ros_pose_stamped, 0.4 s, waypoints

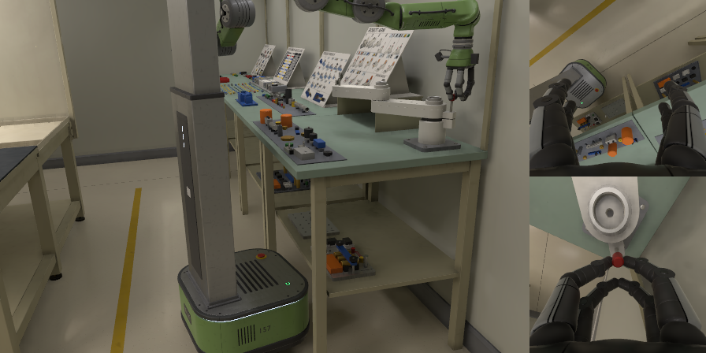R 633 -425 956, 0 0 -100, 96 27 0, 10, tips 19 -12 146, 18 14 147, -18 6 145, -18 -5 146. L 22 538 990, 0 0 -100, 68 73 0, 126, tips 18 74 147, 18 -74 147, -18 -74 147, -18 74 147. Base. Camera -547 -1557 1196, 38 88 -30, 91 -41 -4
right_pose: {position: {x: 0.6334, y: -0.4245, z: 0.9565}, orientation: {x: -0.603, y: -0.798, z: -0.001, w: 0.001}}
right_gripper: {position: 0.0098}
right_thumb: {thumb_x: 0.0186, thumb_y: -0.0123, thumb_z: 0.1461}
right_index: {index_x: 0.0184, index_y: 0.0136, index_z: 0.1467}
right_middle: {middle_x: -0.0184, middle_y: 0.0058, middle_z: 0.1455}
right_ring: {ring_x: -0.0184, ring_y: -0.0050, ring_z: 0.1456}
left_pose: {position: {x: 0.0220, y: 0.5379, z: 0.9896}, orientation: {x: 0.368, y: 0.930, z: -0.001, w: 0.002}}
left_gripper: {position: 0.1261}
left_thumb: {thumb_x: 0.0184, thumb_y: 0.0740, thumb_z: 0.1466}
left_index: {index_x: 0.0184, index_y: -0.0741, index_z: 0.1465}
left_middle: {middle_x: -0.0184, middle_y: -0.0741, middle_z: 0.1465}
left_ring: {ring_x: -0.0184, ring_y: 0.0740, ring_z: 0.1466}
base: {forward: 0.0000, left: 0.0000, turn_left: 0.000}

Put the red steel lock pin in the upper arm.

right_pose: {position: {x: 0.6324, y: -0.4228, z: 0.9565}, orientation: {x: -0.603, y: -0.798, z: -0.001, w: 0.001}}
right_gripper: {position: 0.0000}
right_thumb: {thumb_x: 0.0186, thumb_y: 0.0005, thumb_z: 0.1402}
right_index: {index_x: 0.0184, index_y: -0.0045, index_z: 0.1393}
right_middle: {middle_x: -0.0184, middle_y: -0.0101, middle_z: 0.1376}
right_ring: {ring_x: -0.0184, ring_y: 0.0110, ring_z: 0.1376}
left_pose: {position: {x: 0.0221, y: 0.5378, z: 0.9896}, orientation: {x: 0.368, y: 0.930, z: -0.001, w: 0.002}}
base: {forward: -0.0001, left: 0.0001, turn_left: 0.000}
